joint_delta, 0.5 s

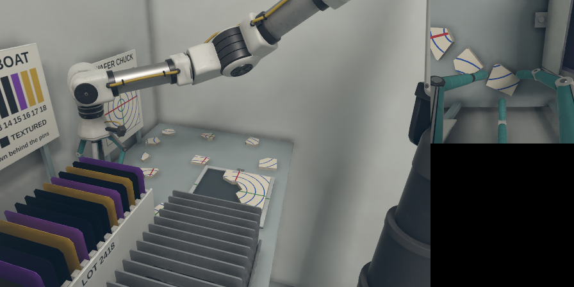R joints 37 37 -37 63 48 -83 -20, 594 -466 834, 0 0 -100, 88 48 0, 59, tips 0 -36 199, 31 18 199, -32 18 200. Torso joints 539. Base. Camera 458 304 1337, -21 -86 -47, -97 23 1

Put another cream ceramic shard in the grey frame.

R503485492460496528485501t500500500i500500500m500500500 B500500500
